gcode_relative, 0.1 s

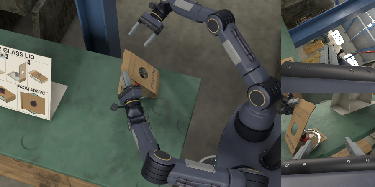R 651 -372 121, 41 83 -38, 90 -44 -1, 88. L 636 -135 163, 53 -82 23, -53 -10 84, 2. Camera 291 665 1394, 17 -50 -85, -95 -30 -1

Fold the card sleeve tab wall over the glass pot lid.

T2 G91 G1 X3.8 Y1.2 Z-5.5 A-0.6 B2.9 C0.0 S0.5
